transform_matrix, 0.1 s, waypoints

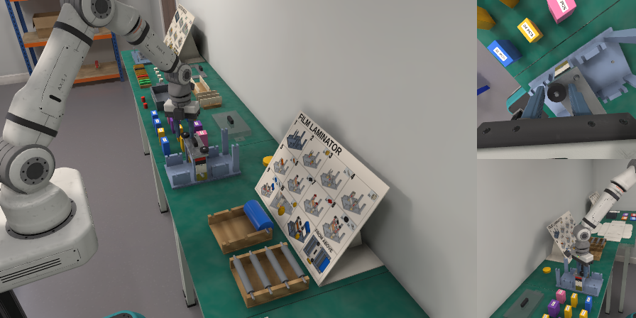R 528 268 126, 0 0 -100, 81 -59 0, 38. Base. Camera 205 -889 789, 35 76 -55, 90 -43 -3
matrix: 0.586 0.810 -0.002 0.528 0.810 -0.586 0.003 0.268 0.001 -0.003 -1.000 0.126; gripper: 0.038
base: 0.000 0.000 0.000

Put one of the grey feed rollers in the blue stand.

matrix: 0.576 0.818 -0.002 0.528 0.818 -0.576 0.002 0.266 0.001 -0.003 -1.000 0.141
